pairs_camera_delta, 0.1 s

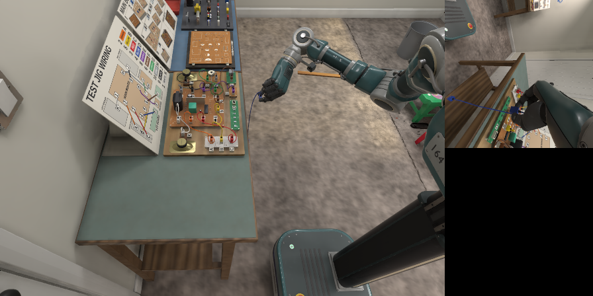R 141 -184 944, -72 41 57, 2 82 -57, 3, tips 15 34 125, 16 59 125, 7 45 63, -11 43 56, -22 42 51. Base. Camera 1550, 1 -57 -82

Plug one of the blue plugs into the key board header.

grip=-3 thumb thumb_x=+1 thumb_y=+14 thumb_z=-4 index index_x=+2 index_y=-15 index_z=-6 middle middle_x=+0 middle_y=+0 middle_z=+0 ring ring_x=+0 ring_y=+0 ring_z=+0 little little_x=+1 little_y=-1 little_z=+1 | base forward=+0 left=+0 turn_left=+0.0
